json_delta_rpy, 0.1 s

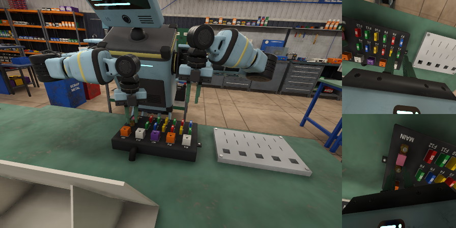R 402 66 74, 0 0 -100, -49 87 0, 20. L 360 291 171, 0 0 -100, 0 100 0, 21. Base. Camera 905 290 371, -89 -12 -44, -16 98 6

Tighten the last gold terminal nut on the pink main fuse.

{"right": {"position": {"x": 0.1, "y": 0.4, "z": 0.0}, "rotation": {"roll": 0.0, "pitch": 0.0, "yaw": 0.3}}, "left": {"grip": 0.18}}
